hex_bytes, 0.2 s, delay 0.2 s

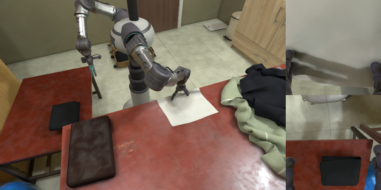R -346 611 782, 0 100 0, 29 0 -96, 83, tips 0 -50 96, 8 49 97, -8 49 97. L 156 721 633, 0 100 0, -94 0 -35, 83, tips 0 49 96, 8 -48 97, -8 -49 97. Camera 1472, -6 74 67, 100 8 0

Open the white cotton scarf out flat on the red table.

800800800800800800000800800800800800800800800800800800800800800800288800800800800800800800800800
